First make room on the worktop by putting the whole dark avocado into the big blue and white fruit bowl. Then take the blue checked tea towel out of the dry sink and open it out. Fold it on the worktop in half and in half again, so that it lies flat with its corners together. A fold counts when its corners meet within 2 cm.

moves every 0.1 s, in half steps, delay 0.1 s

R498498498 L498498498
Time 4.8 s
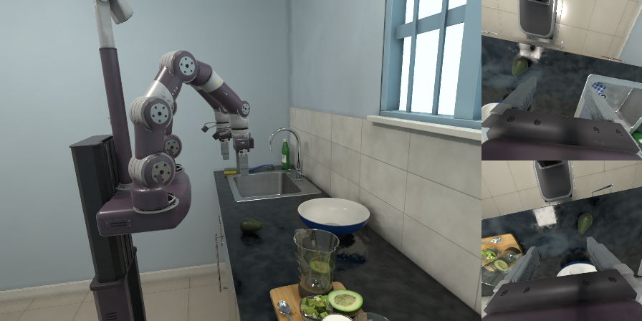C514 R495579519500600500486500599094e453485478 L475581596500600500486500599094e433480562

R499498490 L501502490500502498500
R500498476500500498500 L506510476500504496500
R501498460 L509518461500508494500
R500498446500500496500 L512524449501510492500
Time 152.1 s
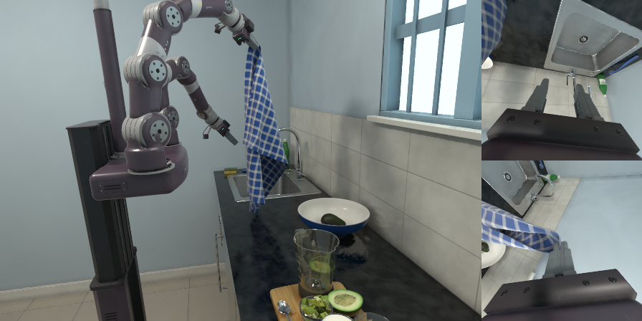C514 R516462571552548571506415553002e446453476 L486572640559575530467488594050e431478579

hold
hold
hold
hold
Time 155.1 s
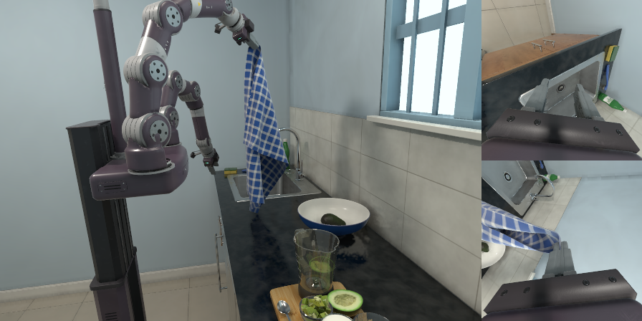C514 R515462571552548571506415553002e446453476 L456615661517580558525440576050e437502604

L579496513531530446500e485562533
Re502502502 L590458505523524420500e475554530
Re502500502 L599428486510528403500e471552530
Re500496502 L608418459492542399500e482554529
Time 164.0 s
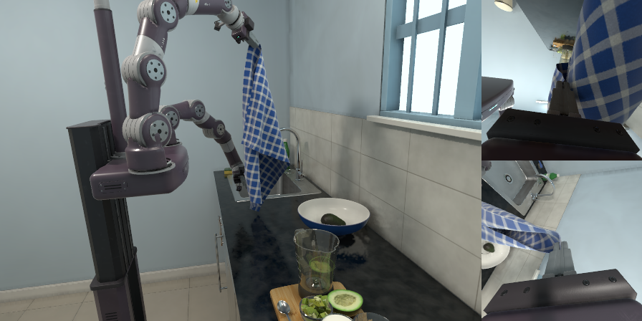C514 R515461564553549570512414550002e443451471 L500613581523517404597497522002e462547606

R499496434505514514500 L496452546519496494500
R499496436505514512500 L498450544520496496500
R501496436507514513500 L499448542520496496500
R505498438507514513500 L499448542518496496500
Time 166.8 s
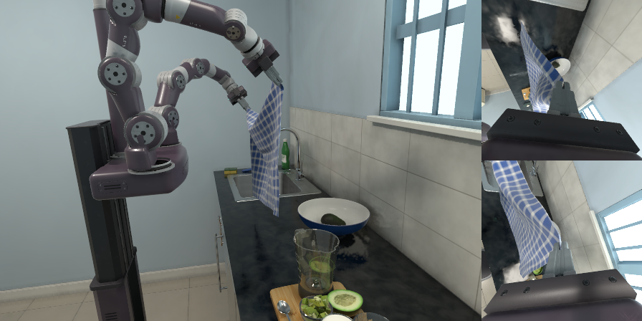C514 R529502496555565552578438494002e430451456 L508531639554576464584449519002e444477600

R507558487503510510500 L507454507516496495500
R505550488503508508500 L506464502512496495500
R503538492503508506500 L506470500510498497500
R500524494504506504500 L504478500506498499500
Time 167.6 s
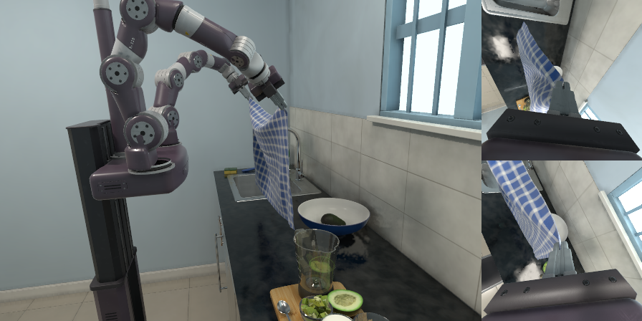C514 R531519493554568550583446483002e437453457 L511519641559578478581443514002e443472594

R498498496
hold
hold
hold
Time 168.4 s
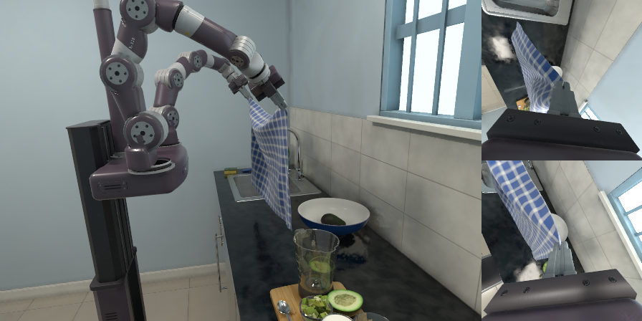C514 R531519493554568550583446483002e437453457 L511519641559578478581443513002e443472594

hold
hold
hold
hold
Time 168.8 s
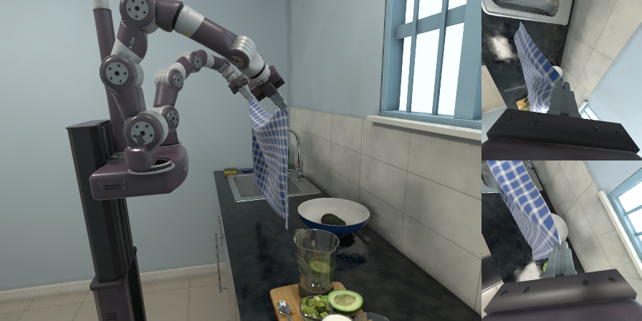C514 R531519493554568550583446483002e437453457 L511519641559578478581443513002e443472594

hold
hold
hold
hold
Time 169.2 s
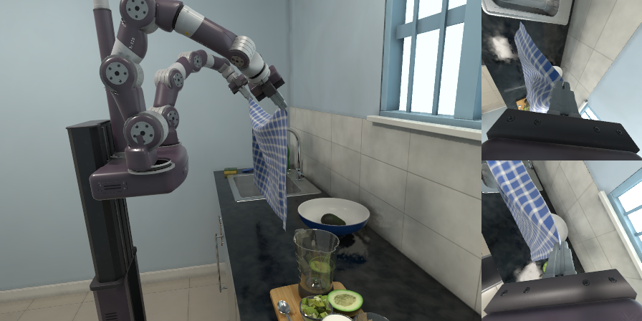C514 R531519493554568550583446483002e437453457 L511519641559578478581443513002e443472594

hold
hold
hold
hold
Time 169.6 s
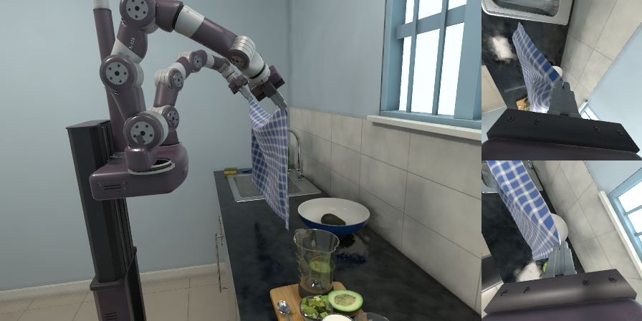C514 R531519493554568550583446483002e437453457 L511519641559578478581443513002e443472594

hold
hold
hold
hold
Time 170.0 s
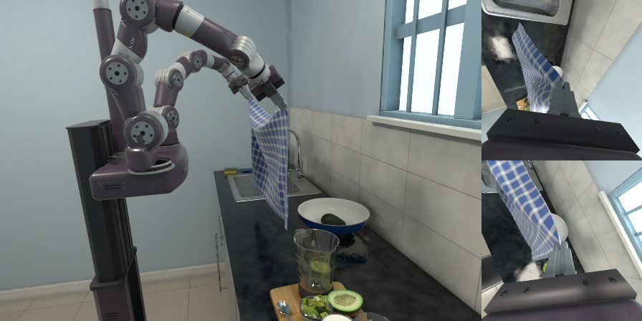C514 R531519493554568550583446483002e437453457 L511519641559578478581443513002e443472594

hold
hold
hold
hold
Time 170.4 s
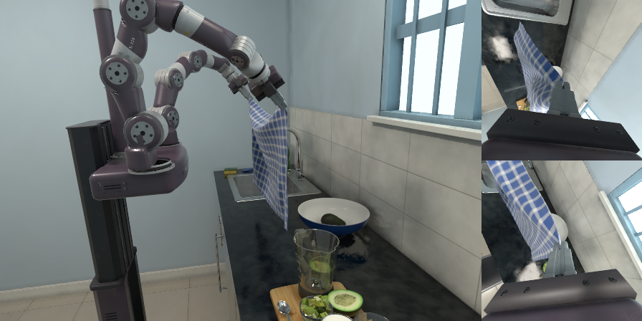C514 R531519493554568550583446483002e437453457 L511519641559578478581443513002e443472594

L498498496500500500500
R498502496 L498502498
R499508494 L500506498498498502500
R501510492 L500508498498496502500
R501510492498502502500 L502508498
R500510494 L502506498498496500500
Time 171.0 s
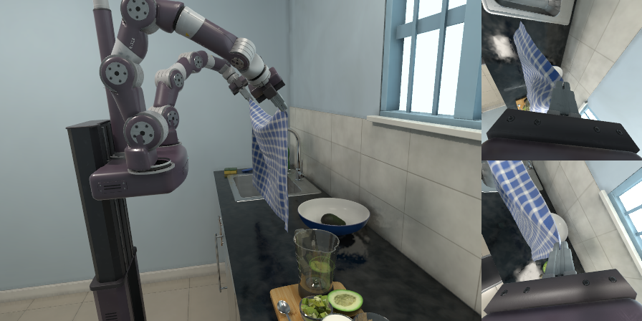C514 R532520493554568550583446483002e438453457 L511520642558578478581444515002e443472595

R500510494 L500506498
R501508492e508496501 L500506498500498500500
R501508492e510494501 L500506498500496500500
R502510494 L500508498498496500500
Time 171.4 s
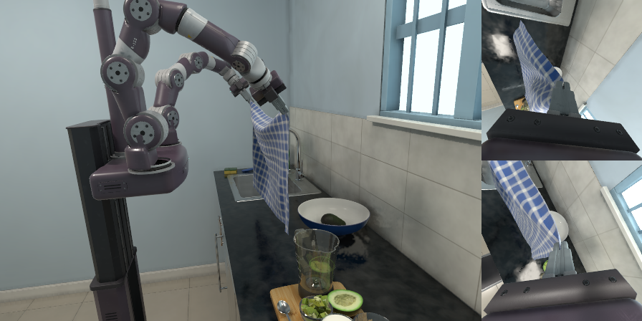C514 R532523492554569549583447483002e439453457 L512523642558578478581444518002e443472595

R502510494498502500500 L502508498498496502500
R502508494 L502506498
R500508494 L502506498498498500500
R501508492 L500508498498496500500
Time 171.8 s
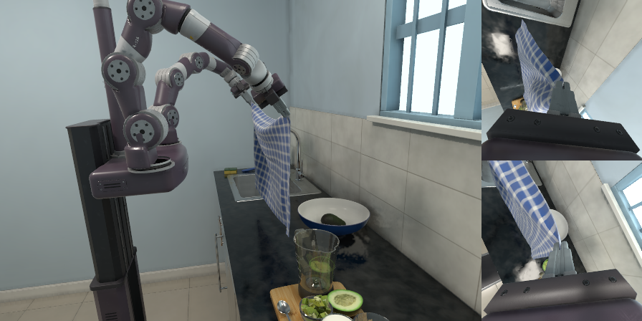C514 R534525491554569548583447483002e441453457 L513525642558579479581445520002e444473595

R503508492 L500508500498496500500
R502508494 L502506498498496500500
R502508496498502500500 L502506498498496500500
R502508496 L502506498498496502500
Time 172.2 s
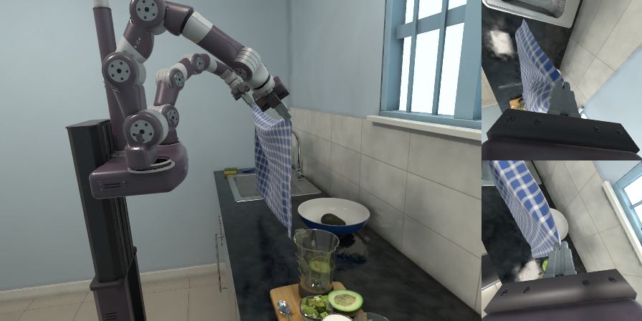C514 R534527491554569548583447483002e443454457 L514527643559578479581446524002e445474596

R502508494 L502508498
R504508494 L502506498500496500500
R504508494 L502506496498496500500
R502506496 L502504496
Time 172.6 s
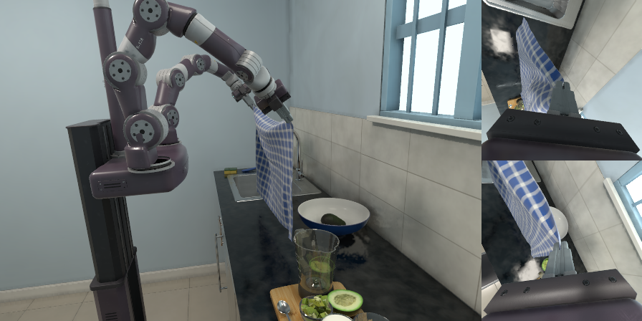C514 R536530490554570547583447483002e445454457 L515530643558579480581447527002e445474596

R502508496500502500500 L504506496500498500500
R502508496 L504506498500496500500
R502508498 L502506498
R504506498498500500500 L502504498498498500500
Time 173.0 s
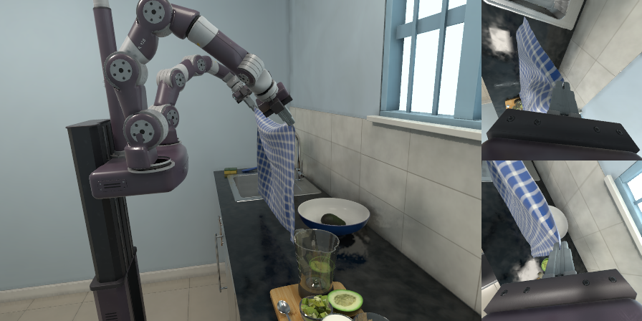C514 R537532490555570546583447483002e447455458 L516532643558579480580448529002e446475597

R504506496 L504504498500498498500
R504506496 L506504499
R504506496 L506504497
R504506498 L504504498500498498500
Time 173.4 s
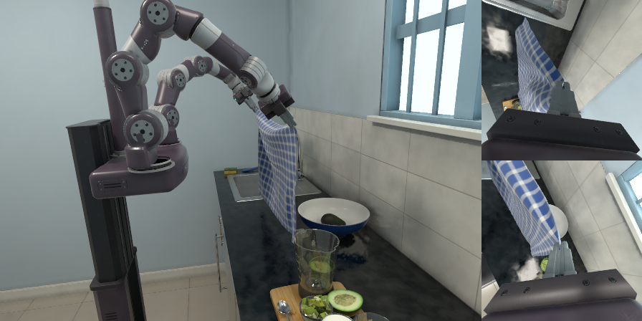C514 R539534491555570545583447483002e449456458 L518533643559578481580447530002e447476597

R506506499 L504504498
R506506499 L504504498
R506504499500502498500 L506504499500500498500
R506504499 L506504499
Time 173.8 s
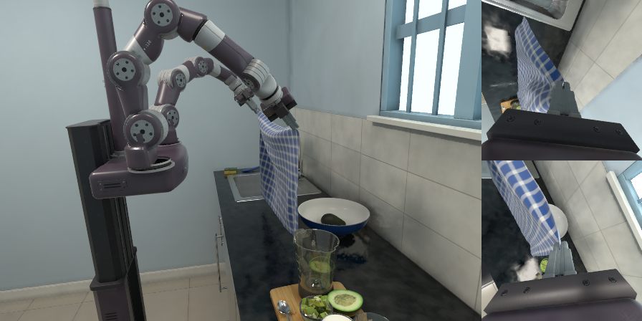C514 R540536491555570545583447483002e451457458 L519535644560578481579447530002e448477597

R504504498 L506504499
R506504499 L506504499502498498500
R506504497 L506502497
R506506497 L506502497500500498500
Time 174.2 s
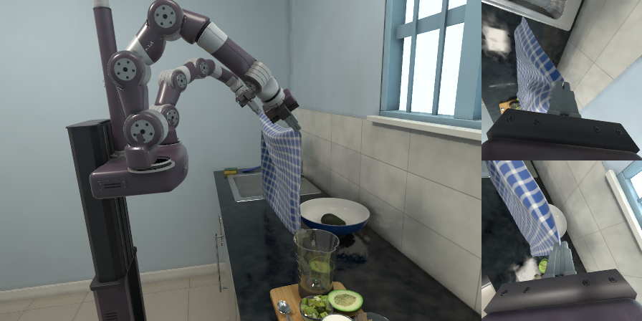C514 R542537491555570545582446483002e453458459 L521537644561577482578446530002e449478598

R506506499 L506504499500500498500
R506504499498500498500 L506504499
R508504499 L506504499500500498500
R508504499 L506502499
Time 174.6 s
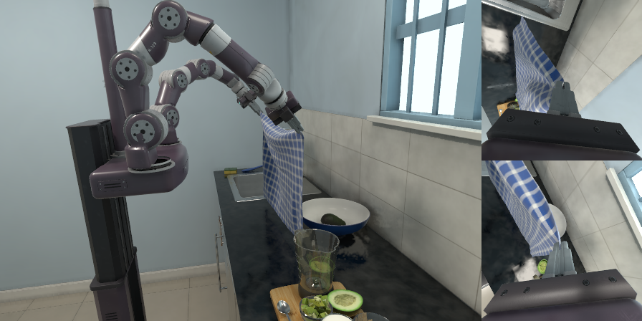C514 R544538491556570545582445483002e455459459 L523538644561577482578445530002e450479598

R506506497 L506504499
R506504497 L506502499502498498500
R508502497 L508502499
R508502499 L508502497500500498500
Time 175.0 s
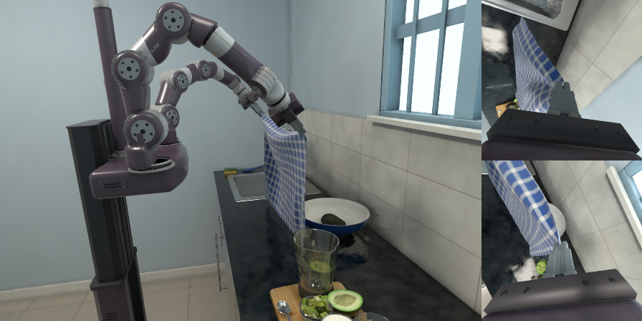C514 R547540492556570544582445483002e457460459 L525539644562576482577444530002e451481599

R506504499 L508502499500500498500
R506502499 L506502499
R508502499 L506502499500498498500
R508502499498502498500 L508500499
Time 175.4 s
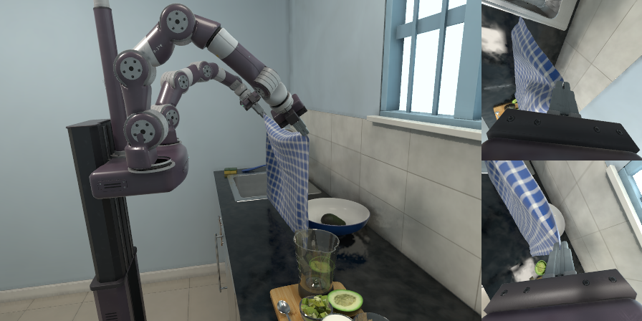C514 R549541492556570544582445483002e460461459 L527541645563576483577444530002e452482599

R506502499 L508500497502500498500
R506502499 L508502499
R508502497 L508502499500500498500
R510502497 L508500499
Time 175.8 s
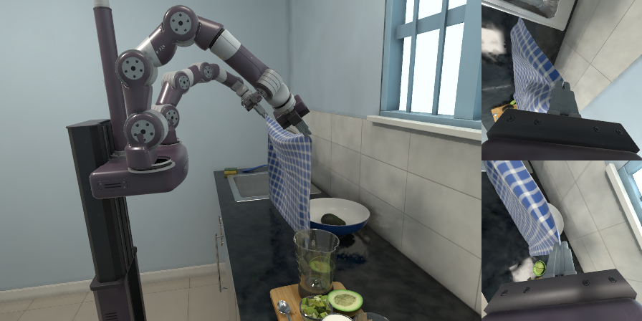C514 R551542492557570543581444483002e461462460 L530541645563575483576443530002e453483600

R508502499 L508500499500498498500
R508502499 L508502499
R508500497 L506502499500500498500
R504500496 L502498498
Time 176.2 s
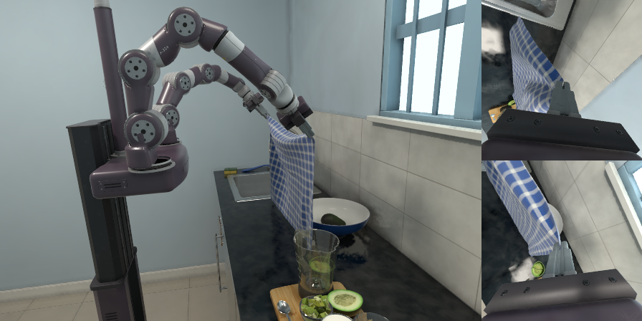C514 R554543493557570543581444483002e464463460 L532542645564575484575442531002e455485600

hold
L498496496
hold
hold
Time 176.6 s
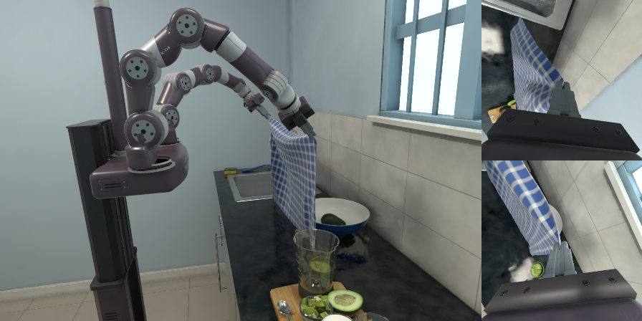C514 R554543493557570543581444483002e465463460 L533543645565574483575442531002e455485601

hold
R498498498 L498496498
hold
hold
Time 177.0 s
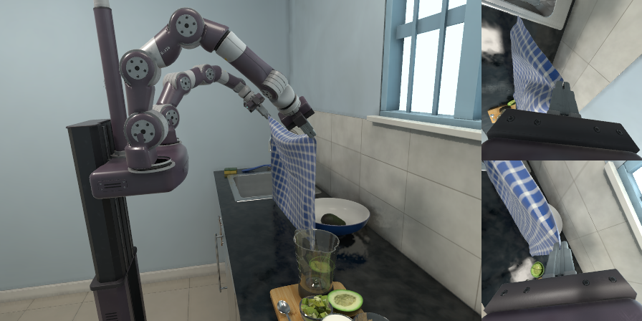C514 R554543493557570543581444483002e465463460 L533543645565574483575442531002e455485601

hold
hold
hold
hold
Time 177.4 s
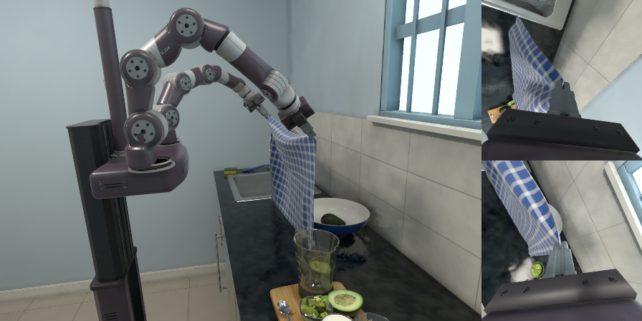C514 R554543493557570543581444483002e465463460 L533543645565574483575442531002e455485601

hold
hold
hold
hold
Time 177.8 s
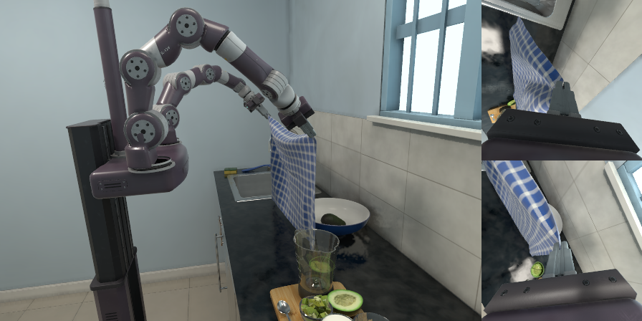C514 R554543493557570543581444483002e465463460 L533543645565574483575442531002e455485601

hold
hold
hold
hold
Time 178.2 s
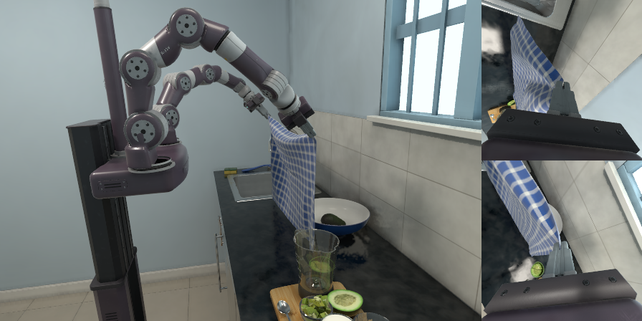C514 R554543493557570543581444483002e465463460 L533543645565574483575442531002e455485601

hold
R495500492 L492500495
R489504487498498500500 L489504493502500500500
R483510485498498502500 L485508491502500502500
R477514482 L479512490
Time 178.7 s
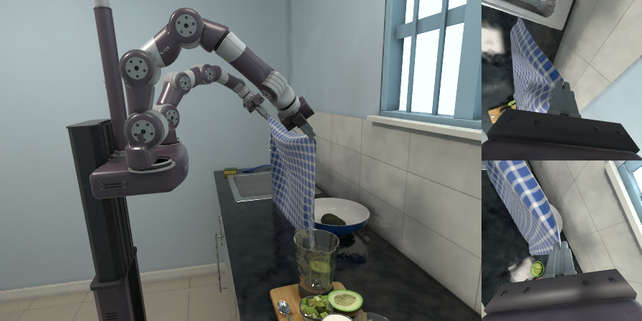C514 R554543492557570543581444484002e464463460 L532543645565575484575441530002e454485600

R471518486500500504500 L471518492500502504500
R467520489498498504500 L463522491
R465522491498498504500 L462520493500500502500
R462522493 L462520493498500504500
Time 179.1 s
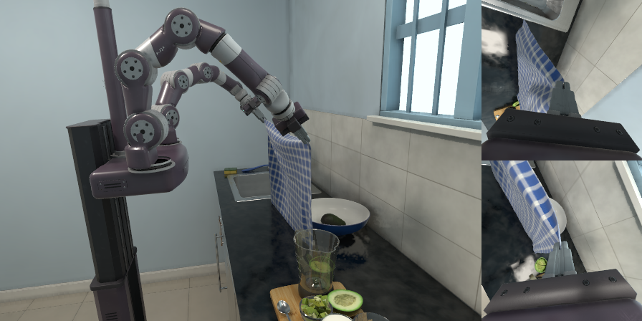C514 R548548489555572543583446486002e462463459 L526548644563576483577443530002e452483599

R462524493500498504500 L462522493498502504500
R462524493498498504500 L464522493
R465524491498498504500e496496500 L466522493500502502500
R465524491498498506500e504492500 L464524493498500504500
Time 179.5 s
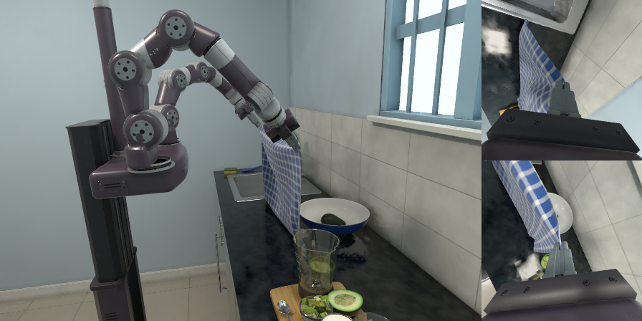C514 R540553488553574543584447487002e458464459 L519553643561577482578445530002e449482599

R466524493497498508500e502496500 L466524493498500504500
R464528493497496508500e500502500 L466524493
R464528493498496506500e500502500 L464524493500502502500
R463528491498498506500e504498500 L463526491
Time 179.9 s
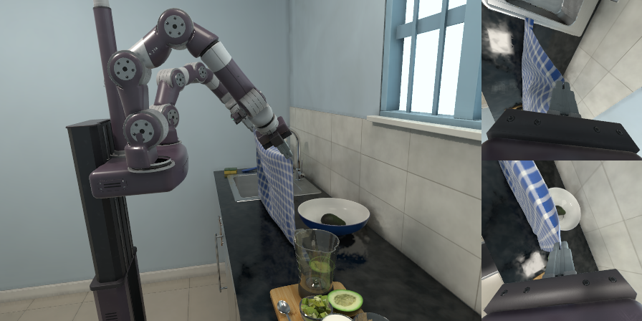C514 R533559487548577542587451490002e458464458 L512559642560578481579447530002e446483600

R462528493498498506500e504502500 L465526491498500502500
R466528493498496506500e504504500 L468524493498500504500
R467528491498496506500e506504500 L468526493
R467526491497498508500e506504499 L466526493
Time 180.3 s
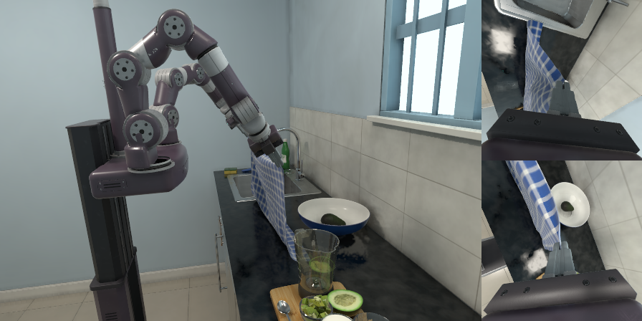C514 R526565486544580542589455493002e458464458 L504565641558579480580448530002e443484600

R469526491497498508500e508504501 L467526491502500502500
R466530493498498506500e514504501 L467528491502502504500
R466530493498498506500 L467528491
R469528491498498506500 L468528493500500502500
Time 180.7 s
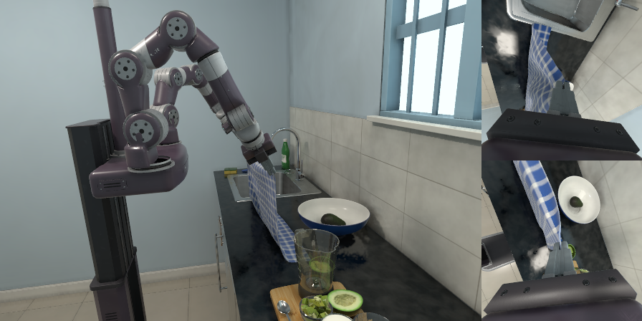C514 R519572485539582541591459495002e460465458 L497572640557580480581450529002e441485601

R469528491498498506500 L468528493500500502500
R469528491498496506500 L468528493
R469530491500496506500 L469528491502502504500
R471530492500498506500e516512499 L471526492
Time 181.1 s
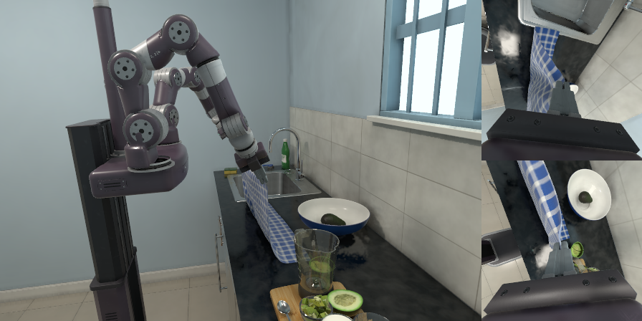C514 R512579484535585540593463498002e461468458 L491579639556580479582451529002e439487602

R474526494498498506500e516510501 L474522494
R478522494498498504500e510508501 L478520494500500502500
R482516495 L482514495
R486512497500500502500 L486508497
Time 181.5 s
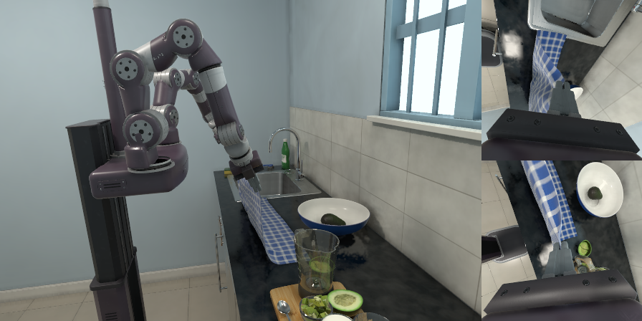C514 R507585483531586540594466500002e464470458 L485585638554582479583452528002e437489603

L490504497
hold
hold
hold
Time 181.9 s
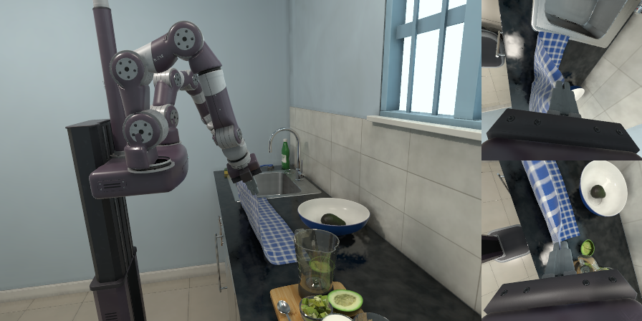C514 R505586483530587539594467500002e464471458 L483586638554582479583452528002e436490604

hold
R498500496
L500498498
hold
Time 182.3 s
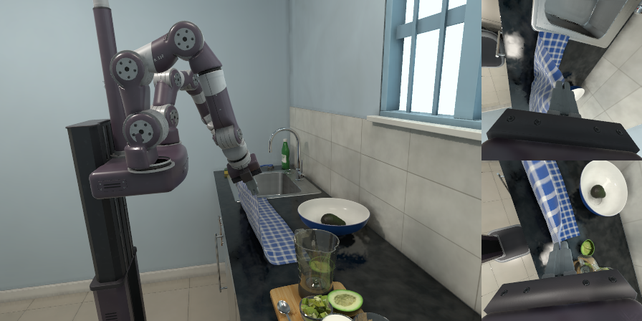C514 R505587483530587539594467500002e464471458 L484586638554582479583452528002e436490604

hold
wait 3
R492506495 L492502495
R486512495500498502500 L486508495500500502500
R482516495498498504500 L480516494
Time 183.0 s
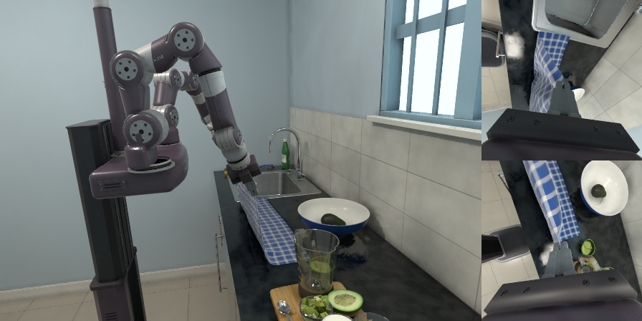C514 R504588483530587540595467500002e464472458 L483587638554582479583453528002e436490604

R476522494498498506500 L476522494500500502500
R470528496499496508500 L470526496
R466534495499496510500 L464528495502500502500
R464534495497496508500 L462530493502502504500
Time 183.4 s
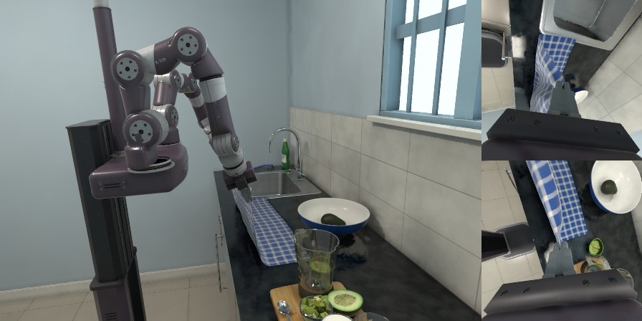C514 R499593482525589539596472503002e466475458 L477593637553582479584454528002e434493605

R462534495497498508500 L458532493
R462532493497498510500 L458532495500500504500
R464532493497496510500 L460530497
R464532493497496508500 L462532495500502502500
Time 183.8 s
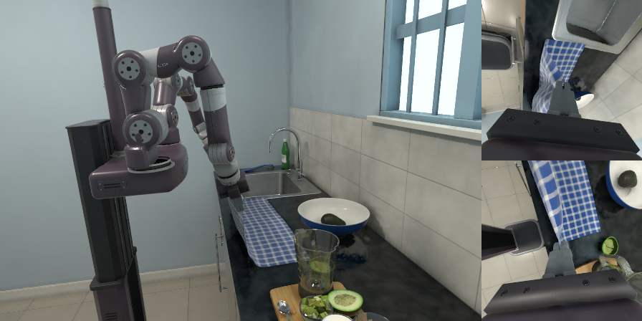C514 R491601481518591538598479505002e468480458 L469600636550584479585456527002e431496607

R464532493497496508500 L462534493500502504500
R464534493497496510500 L462534493
R463536491497496510500 L462534495502500502500
R463534491499496510500 L460536493502500502500
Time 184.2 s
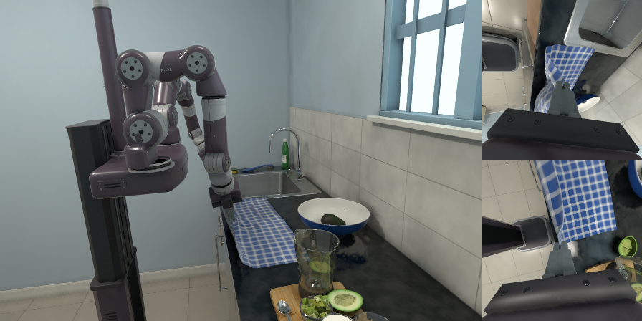C514 R484609480510593537599486509002e471486458 L460608635549584478586457526002e427501610

R460534493499496510500 L461534491
R462534493497496510500 L462534493500500504500
R465532491497496510500 L462534495
R465534491499496512500 L464532495
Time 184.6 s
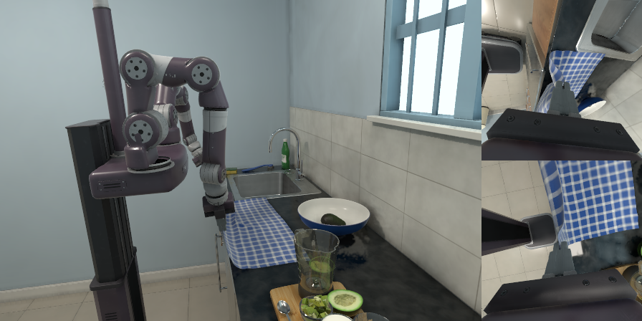C514 R475617479502593536599493512002e473493458 L452616634547585478587458526002e422507612

R465534491499496512500 L464532493502500502500
R467532491497496510500 L465532489
R467532491497496510500 L463530489502500502500
R465532491497496512500 L460532493502502504500
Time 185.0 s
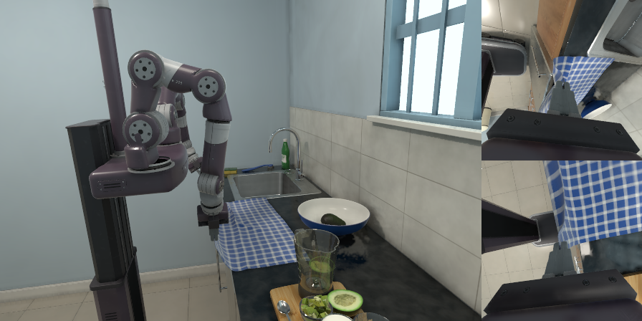C514 R468625478493594534599502515002e477501457 L444624633547586478587459526002e417513614

R465534491499496512500 L460534495
R464534493499496510500e522544498 L460532495
R464534493499496510500 L460532493500500502500
R465534491499496510500 L462532493
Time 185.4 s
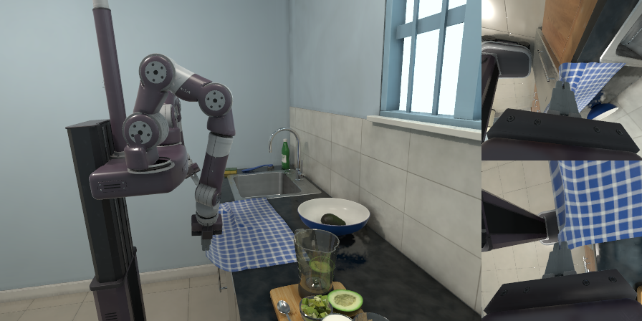C514 R460633477484593533598511518002e481510457 L435632632546586478588460525002e412519615

R467534491499496510500 L462534493500500504500
R469534491497498510500 L464534493
R468534493497498510500 L466536493
R470536494499496508500 L468538493502500502500
